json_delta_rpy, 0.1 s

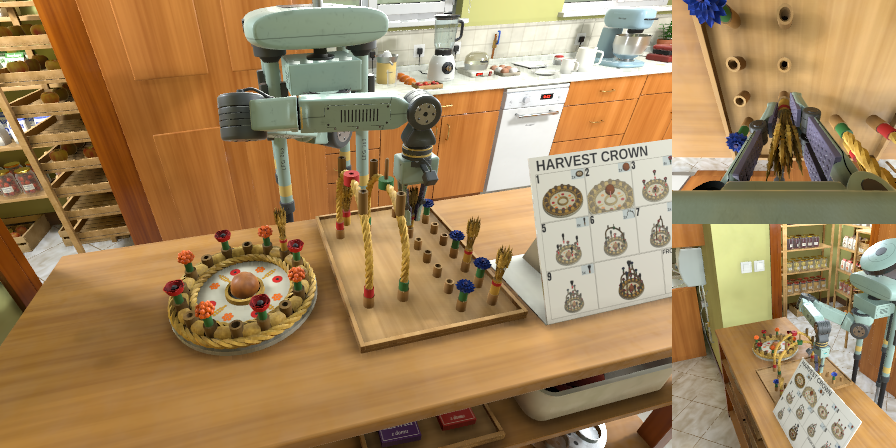R 567 122 73, 0 0 -100, 0 -100 0, 17. Base. Camera 1245 -202 522, -82 17 -54, 23 97 -4

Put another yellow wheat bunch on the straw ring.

{"arm": {"position": {"x": -0.5, "y": -0.2, "z": 4.2}, "grip": 0.08}}
